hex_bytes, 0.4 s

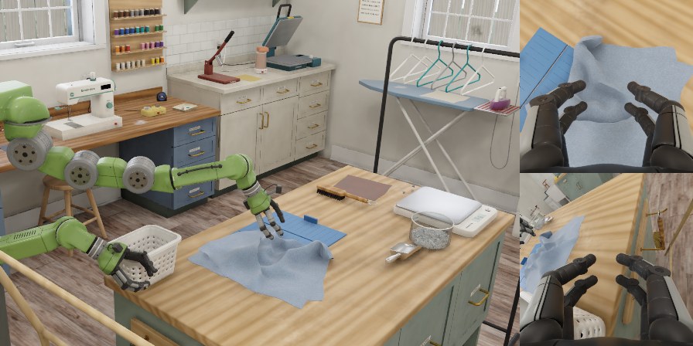R -279 918 1499, 85 53 -1, -31 48 -82, 28, tips 19 -22 146, 18 22 147, -18 22 147, -18 -22 147. L 95 883 1788, 53 84 5, -8 11 -99, 59, tips 18 38 146, 18 -38 147, -18 -38 147, -18 37 146. Camera 1924, 2 36 93, 100 -5 0

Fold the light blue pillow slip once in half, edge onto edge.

800800800800800800C698008008008008008008008008008008008007B0BD48C17537F677D867800800800800800800800800800800800800
